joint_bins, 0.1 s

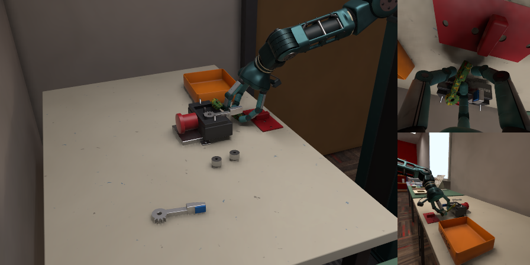R joints 2 -7 83 -45 -65 -52, 418 -85 33, 49 -3 -87, 22 97 9, 34, tips 0 -25 152, 22 13 152, -22 13 152. Torso joints 845. Base. Camera 782 850 535, -23 -84 -49, -96 28 -3

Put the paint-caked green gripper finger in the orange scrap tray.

128 128 128 128 128 128 59 128 128 128 128 128 128 128 128 128 128 128 128 128
